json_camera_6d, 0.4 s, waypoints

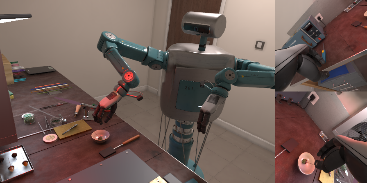R -150 130 886, -28 90 34, -72 4 -69, 15, tips 16 34 122, 21 62 124, 4 65 124. L 259 144 796, -12 94 32, 57 -20 80, 25, tips 15 -27 124, 21 -66 125, 4 -67 126. Camera 569, 7 -92 -39
{"right": {"position": [-0.150, 0.130, 0.886], "rotation": [0.637, 0.440, -0.633, -0.719, 0.042, -0.694], "gripper": 0.015, "thumb": [0.016, 0.034, 0.122], "index": [0.021, 0.062, 0.124], "middle": [0.004, 0.065, 0.124]}, "left": {"position": [0.259, 0.144, 0.796], "rotation": [-0.813, -0.279, 0.511, 0.569, -0.197, 0.799], "gripper": 0.025, "thumb": [0.015, -0.027, 0.124], "index": [0.021, -0.066, 0.125], "middle": [0.004, -0.067, 0.126]}}

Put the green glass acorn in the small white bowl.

{"right": {"position": [-0.123, 0.070, 0.895], "rotation": [0.675, 0.338, -0.656, -0.723, 0.129, -0.678], "gripper": 0.025, "thumb": [0.016, 0.027, 0.125], "index": [0.021, 0.067, 0.126], "middle": [0.004, 0.066, 0.125]}, "left": {"position": [0.259, 0.143, 0.797], "rotation": [-0.808, -0.286, 0.515, 0.575, -0.195, 0.795], "gripper": 0.025, "thumb": [0.016, -0.027, 0.124], "index": [0.021, -0.067, 0.125], "middle": [0.004, -0.067, 0.125]}}
